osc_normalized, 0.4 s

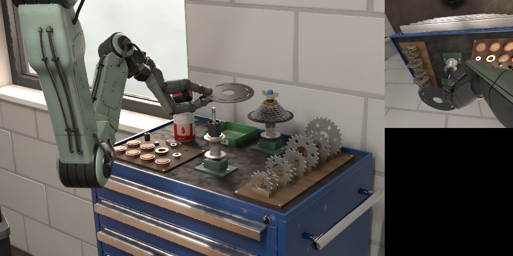R 524 254 208, 96 -26 -7, -2 19 -98, 0, tips 18 47 148, 31 60 149, 4 62 149, -14 52 67. Base. Camera -190 -1109 656, 42 85 -33, 89 -46 -5

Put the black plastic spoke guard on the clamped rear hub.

[-0.187, 0.033, -0.075, -0.239, -0.040, 0.196, 1.00, -0.007, -0.001, 0.000, -0.001, -0.007, -0.007, -0.001, -0.020, -0.013, 0.000, 0.000, 0.000, 0.000, 0.000, 0.000]
